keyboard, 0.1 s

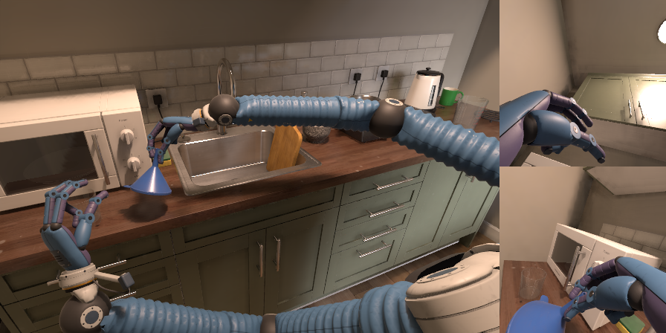R -267 374 723, -52 80 -28, -81 -38 44, 11, tips 15 28 145, 24 54 142, 6 54 142, -9 36 57. L -333 336 486, 11 -42 90, 53 79 30, 36, tips 15 -17 144, 23 -67 142, 6 -67 142, -9 -32 70. Camera 711, 0 49 87, 100 1 0

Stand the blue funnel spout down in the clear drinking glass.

R> d1 r3 k4 e1 j1 x11 L> w1 x1
